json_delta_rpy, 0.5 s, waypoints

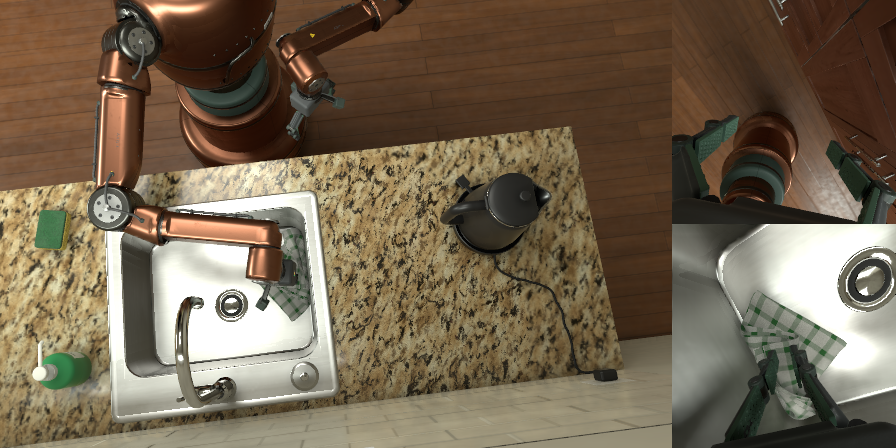R 662 -433 787, 9 6 -99, -81 -57 -10, 22. L 430 -33 801, 0 0 -100, 0 -100 0, 138. Camera 852 -467 2238, -12 16 -98, 79 62 0

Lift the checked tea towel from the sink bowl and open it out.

{"right": {"position": {"x": 0.0, "y": 0.0, "z": -14.8}, "rotation": {"roll": 0.0, "pitch": -0.1, "yaw": 0.0}}, "left": {"position": {"x": -0.1, "y": 0.0, "z": 0.0}}}
